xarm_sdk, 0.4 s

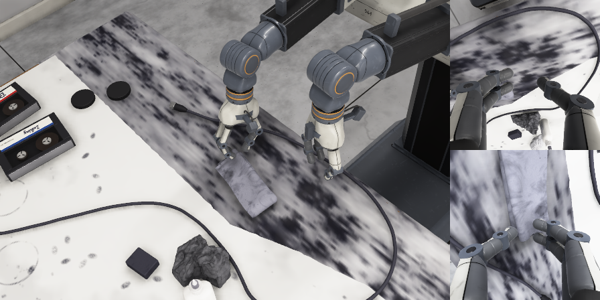R 682 -107 67, 21 7 -97, 95 -27 19, 22, tips 0 -20 144, 12 19 146, -12 19 146. L 630 107 154, 7 2 -100, 33 94 4, 34, tips 0 26 146, 12 -25 146, -12 -25 147. Camera 1142 540 1056, -34 -53 -78, -75 65 -11
right.set_servo_cartesian([682.0, -106.7, 67.1, 169.2, -7.2, 75.5])
right.set_gripper_position(151)
right.move_thumb(0.0, -20.1, 144.0)
right.move_index(11.5, 19.4, 145.6)
right.move_middle(-11.5, 19.4, 145.6)
left.set_servo_cartesian([629.5, 107.5, 154.5, 177.9, 3.4, 160.3])
left.set_gripper_position(231)
left.move_thumb(0.0, 26.5, 145.6)
left.move_index(11.5, -24.8, 146.5)
left.move_middle(-11.5, -25.0, 146.7)

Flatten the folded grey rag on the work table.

right.set_servo_cartesian([680.5, -105.4, 56.0, 169.6, -0.1, 74.4])
right.set_gripper_position(201)
right.move_thumb(0.0, -23.7, 145.1)
right.move_index(11.5, 22.8, 146.4)
right.move_middle(-11.5, 22.7, 146.1)
left.set_servo_cartesian([629.8, 106.8, 154.3, 177.8, 3.2, 160.3])
left.set_gripper_position(234)
left.move_thumb(0.0, 26.5, 145.8)
left.move_index(11.5, -25.2, 146.8)
left.move_middle(-11.5, -25.7, 146.7)
